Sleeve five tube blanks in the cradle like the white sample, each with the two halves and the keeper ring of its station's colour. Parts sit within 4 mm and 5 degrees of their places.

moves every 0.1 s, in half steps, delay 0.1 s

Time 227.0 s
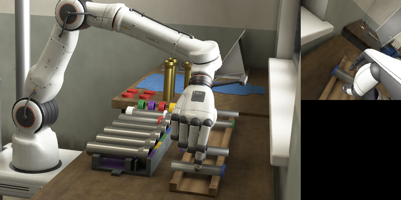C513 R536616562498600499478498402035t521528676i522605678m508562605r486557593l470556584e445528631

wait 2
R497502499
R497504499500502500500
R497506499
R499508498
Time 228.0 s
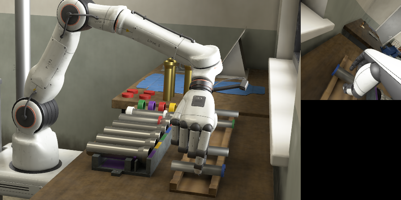C513 R536620561498600499477498403035t521528676i522605678m508562605r486557593l470556584e447529631

R500506500502500499500
R500504500
R498502501500500500500
hold
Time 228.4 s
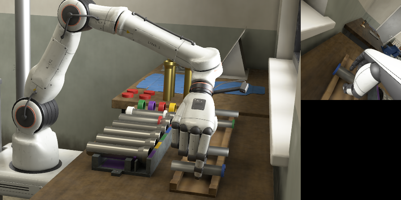C513 R536621561498600500477499403035t521528676i522605678m508562605r486557593l470556584e447529630

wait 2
R497500499t500505500i500494500
hold
Rt500505500i500494500
R499498498t500504500i500494499
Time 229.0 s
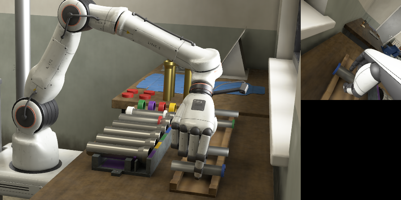C513 R536621561498600499477499403028t521532676i522601678m508561605r486557593l470556584e447529630

Rt500503500i500494499
Rt500504500i499495500
Rt500499500
Rt500501500i499500500
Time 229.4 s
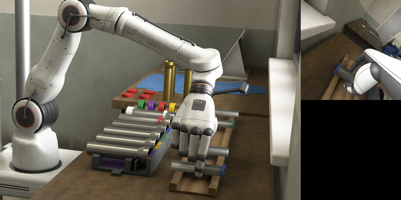C513 R536621561498600499477499403023t521535677i522596678m508561605r486557593l470556584e447529630

Rt501506499i501495499m500500499r500500499l501500499
Rt501512498i502489497m500500495r500500496l501500496
Rt501515496i502486496
Rt501514497m500500495r500500496l501501496
Rt501515497i501486497m500500496r500500496l501501496
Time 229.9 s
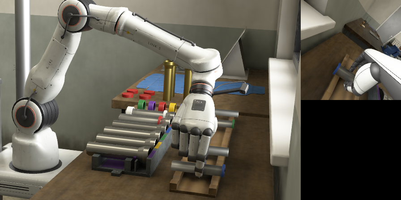C513 R536621561498600499477499403020t522536676i522594678m509562600r486557589l470556580e447529630

Rm500500496r500501496
Rm500500496r500501496l500501497
Ri502486496m500500496r500501496l500501497
Rm500500496r499501496l500501497
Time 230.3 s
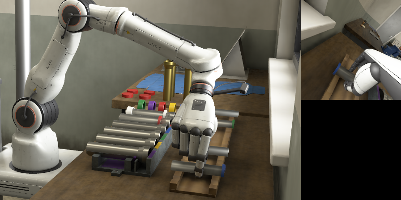C513 R537621561498600499477499403020t521536676i522594678m509562594r486558584l470558576e447529630

R497488499m500500496r499501497l500501497
R497478499
R497464499m500502498r500502498l500501499
R498454501
